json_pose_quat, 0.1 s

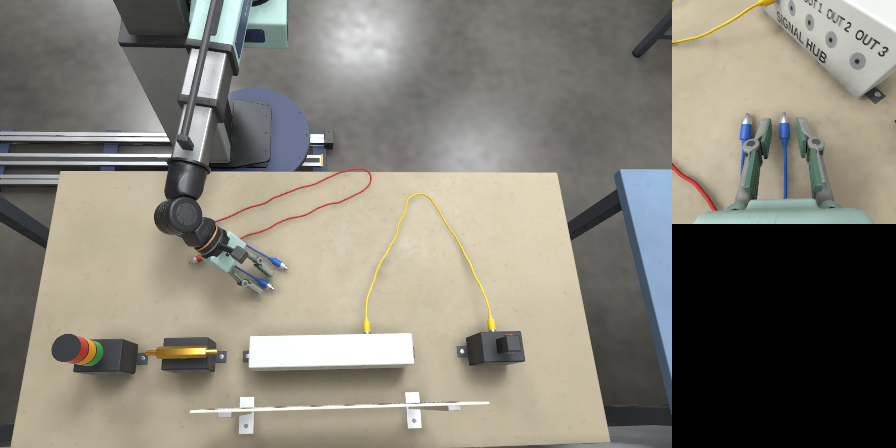R 98 -732 29, 65 -39 -65, -52 -86 0, 31. Camera 189 -983 1073, 7 34 -94, 100 -2 6
{"arm": {"position": [0.098, -0.732, 0.029], "rotation": [0.112, 0.876, -0.244, 0.400], "gripper": 0.031}}

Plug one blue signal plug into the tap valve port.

{"arm": {"position": [0.099, -0.732, 0.020]}}
